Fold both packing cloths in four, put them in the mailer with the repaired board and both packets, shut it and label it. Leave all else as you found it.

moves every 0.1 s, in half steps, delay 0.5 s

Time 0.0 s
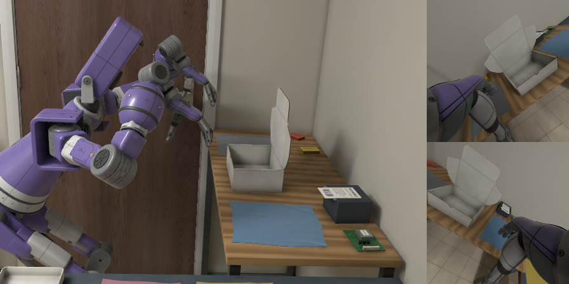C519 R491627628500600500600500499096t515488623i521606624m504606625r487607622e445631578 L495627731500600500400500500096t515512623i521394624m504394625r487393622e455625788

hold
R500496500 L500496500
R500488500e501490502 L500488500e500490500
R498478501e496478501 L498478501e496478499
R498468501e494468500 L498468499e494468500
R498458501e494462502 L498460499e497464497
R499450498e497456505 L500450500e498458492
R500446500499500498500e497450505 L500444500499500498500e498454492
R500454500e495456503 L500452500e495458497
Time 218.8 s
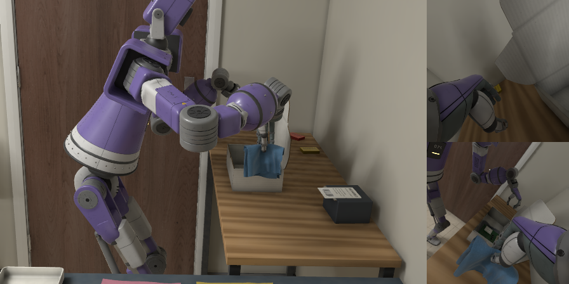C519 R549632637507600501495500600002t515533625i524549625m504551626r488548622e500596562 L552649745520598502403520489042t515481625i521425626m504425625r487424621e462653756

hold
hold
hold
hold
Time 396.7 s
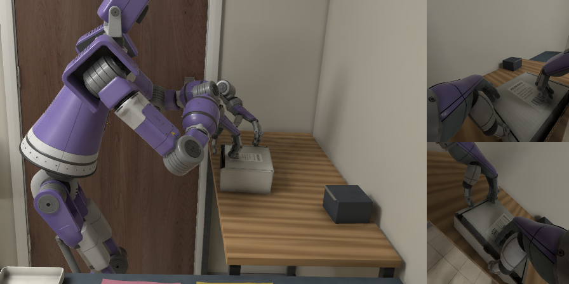C519 R520655683485599493597516518040t515519624i521574625m504575626r487575622e489635614 L541656713493588453407512535060t515491624i521416625m504416625r487415621e453635763

R535510499
R537510499i499505501 Lr498500501
R537510499i499507501m499504501 L502512499
R537512499i499508501
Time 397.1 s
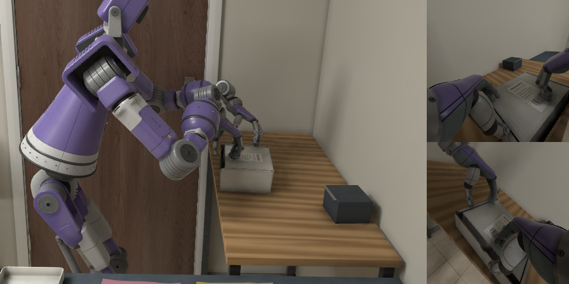C519 R521656680487599499595513528039t515519624i521573625m504573625r487575622e487635607 L541656713493588453407512535060t515491624i521416625m504416625r487415621e453635763

R537512499i500509501m499505501
R537512499i500511501
R537512499i500512501m500506502
R537512499i500512501
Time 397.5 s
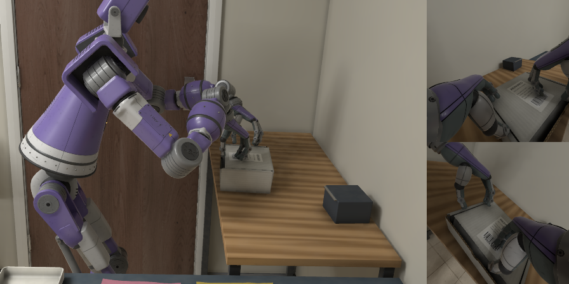C519 R528656680486599499595514529036t515519624i521569625m504572625r487575622e489634607 L541656713493588453407512535060t515491624i521416625m504416625r488415622e453635763

R536512497i500512501m500506502
R536514497m500506502
R539514498i501511501m500507502
R534514503
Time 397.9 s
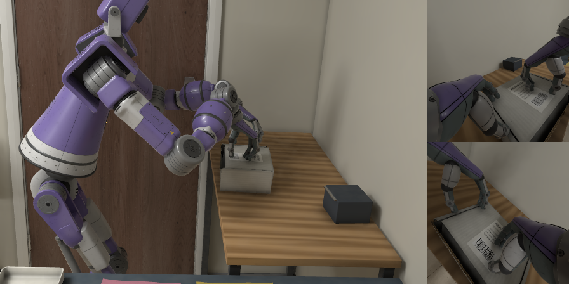C519 R535656680486599499595513529037t515519624i521570625m503572624r487575622e490632608 L541656713494588453407512535060t515491624i521416625m504416625r488415622e453635763

R521512515494498502500
R511512526492498502500i500510501
R507512533490496503500 Lr498500500
R505514534490496503500m501505502
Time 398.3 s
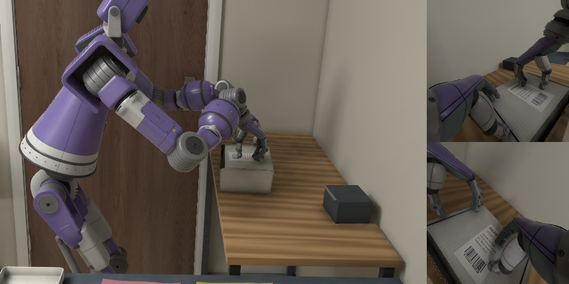C519 R542656680486599499595513529039t515519624i521573625m504573625r487575622e492630610 L541656713494588453407512535060t515491624i521416625m504416625r488415622e453635763

R503514536490496503500i501507501
R498514532493496504500m501503501
R482512519i502506501 L501512502
R471512508i502505501m500501500
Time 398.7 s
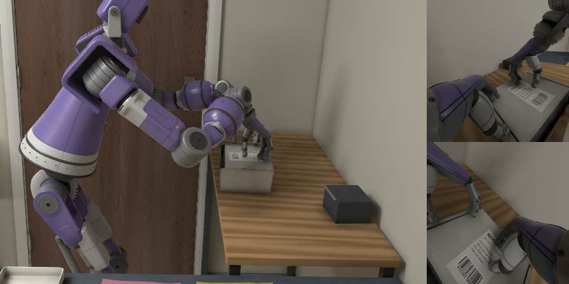C519 R546656683487599496595514529041t515519624i521576625m504576625r487575622e495628614 L541656713494588453407512535060t515491624i521416625m504416625r487415622e453635763

R464510503i502502501m500499500
R463510501i502497501m499496499 Lr497499501
R463508499i502493500
R463506499i501490500m500497499
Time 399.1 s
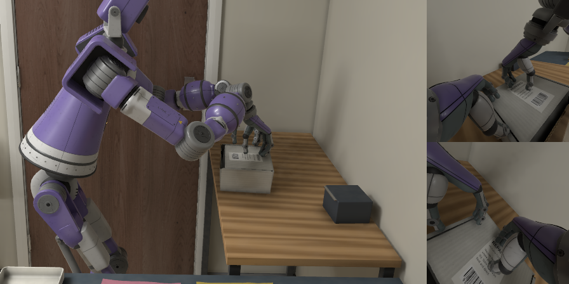C519 R546655689487599491594515530044t515519624i520578625m505578626r487575622e497626621 L541656713493588453407512535060t515491624i521416625m504416625r487415621e453635763

R465506501i500490499
R467504500i500493499
R465502501i500495499
R467502500i499498500
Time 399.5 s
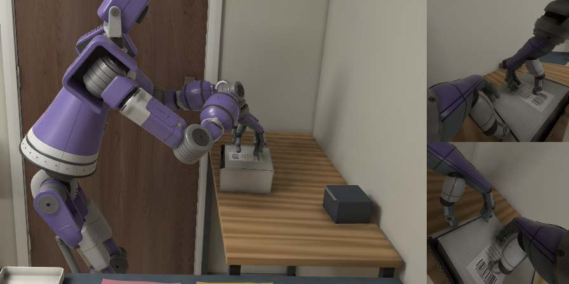C519 R540655689487599491594515531046t515519624i521585627m504576626r487575622e495628621 L541656713493588453407512535060t515491624i521416625m504416625r488415621e453635763

R467504500i499501500
R467506500 Lr497499501
R467508500i500502500
R473508499i500501500
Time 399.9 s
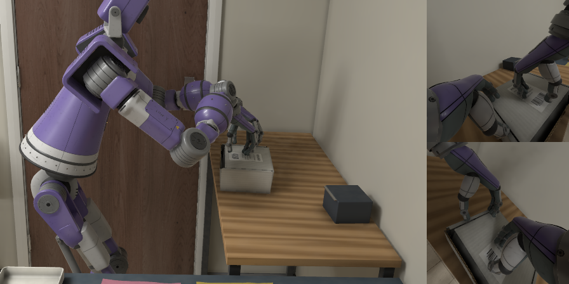C519 R532655689486599491594516531040t515519624i522573625m504575625r487575622e493630620 L541656713493588453407512535060t515491624i521416625m504416625r488415621e453635763

R485508500 Lr497499501
R494508500
hold
hold
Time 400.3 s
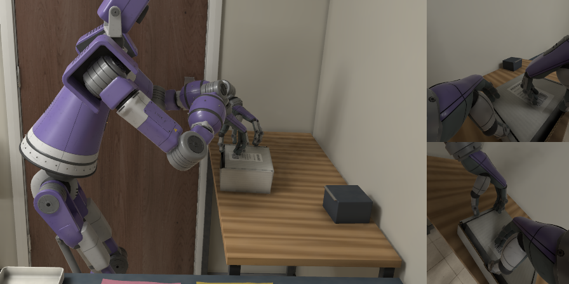C519 R525655689486599491594516531040t515519624i521574625m504575625r487575622e491633619 L541656713493588453407512535060t515491624i521416625m504416625r487415621e453635763

R498502501499500498500t500498500i500501500m500502500r500502500 L502500499
R497496503500502494500t500495500i500504500m500505500r500505500 L505488495502498508500
R497494503504504484500 L512480489505496511500
R494494500507506478500 L518476481505494511500r501500500
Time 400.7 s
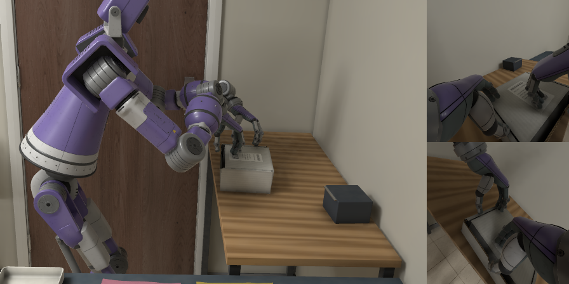C519 R522655689487599491594516531041t515519624i521576625m504575625r487575622e490634619 L541656713493588453407512535060t515491624i521416625m504416625r487415621e453635763

R493500496508506475500 L522482474507494513500r503500499
R493504498507504473500 L526492466508494514500
R494508500506504476500 L532494465510492514500r501500500
R495508497506506476500 L536494464510492514500
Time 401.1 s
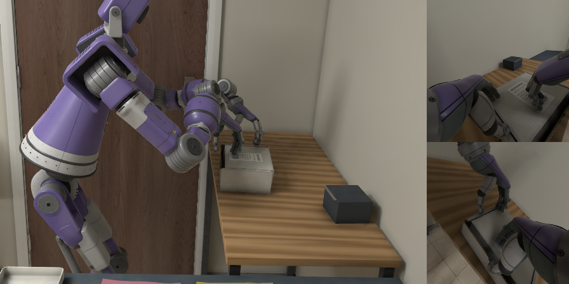C519 R522655690490599491595512530047t515516624i521578625m504578625r487578622e490634619 L542654713491588454407509535060t515491624i521416625m504416625r485414622e454635763

R495508497508506475500 L533496462508494514500
R495510497508506475500 L531500459508494514500r500501500
R495510497508506475500 L529504459509492512500
R493510498508504475500e487508483 L528504457509494512500
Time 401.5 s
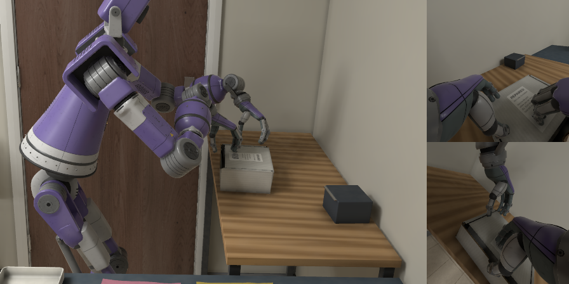C519 R521655690509600497596492526050t515515624i521580625m504579625r487580622e487637615 L546651707484589458405498531060t515491624i521416625m504416625r487415622e462631759

R493510498506504476500 L528508457507494513500
R497512497508506475500 L528508457507494511500
R497514497508506475500 L521512463507494511500
R495514497508506475500 L515516471509494510500
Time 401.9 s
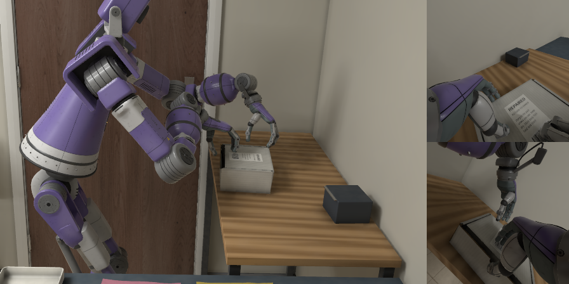C519 R521656689527596501594473521050t515515624i521580625m504579625r487580622e483640612 L553650699477590463404486525060t515491624i521416625m504416625r487415622e473626750

R496514499505504480500 L507526480506496507500
R499512498503502487500 L499532488503498503500
R501508498502502491500 L498530494
R499506498502502493500 L501522496
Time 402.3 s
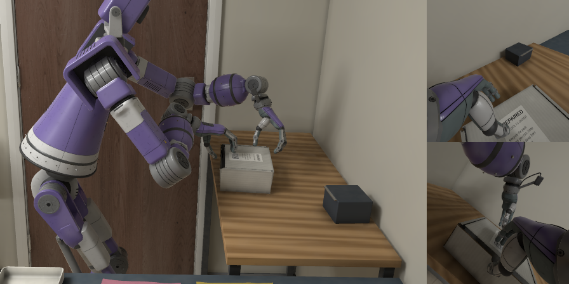C519 R520658689544590505588456515050t515515624i521580625m504579625r487580622e480642608 L559652690470590467405476520060t515491624i521416625m504416625r487415622e482621740

hold
R500502500 L500504500
hold
hold
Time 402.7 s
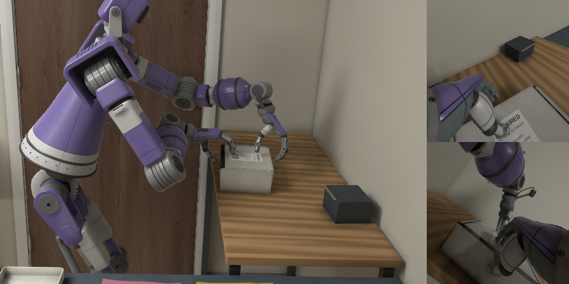C519 R520660688556583507582444512050t515515624i521580625m504579625r487580622e477645607 L560657686466589469406470517060t515491624i521416625m504416625r487415622e485620734

hold
R502502499
R506502498
R510502499
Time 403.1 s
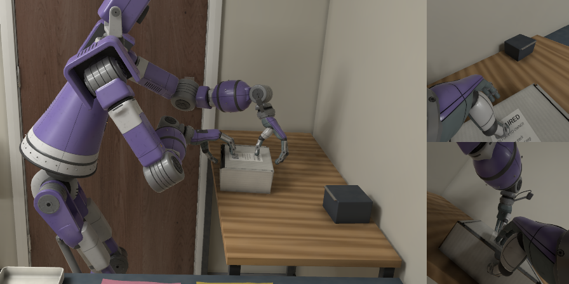C519 R520661688558581507581442510050t515515624i521580625m504579625r487580622e476645607 L560659686467589469406471517060t515491624i521416625m504416625r487415622e484620733

R512500499
R512498499
R510498499
R510500499
R512500499e510492497
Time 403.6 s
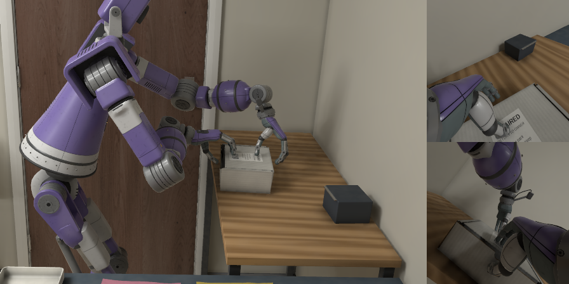C519 R521661688558581507581442511050t515515624i521580625m504579625r487580622e476645606 L560659686467589469406471517060t515491624i521416625m504416625r487415622e484621734

R512500499
R509502502
R509502502t500501500
R509500502t500502500
